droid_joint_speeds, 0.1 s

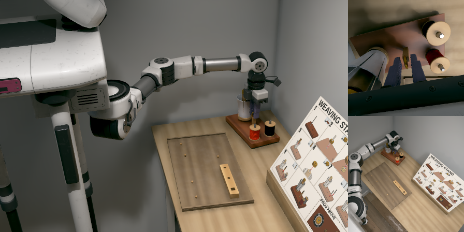R joints -60 90 91 68 90 90 164, 813 279 934, 0 0 -100, 14 -99 0, 20. Torso joints 678. Base. Camera 208 -1185 1857, 16 85 -51, 98 -21 -4

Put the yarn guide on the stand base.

[0.00, 0.05, -0.03, 0.00, -0.03, 0.05, 0.00, 0.82, 0.002, 0.000, 0.000, 0.00]
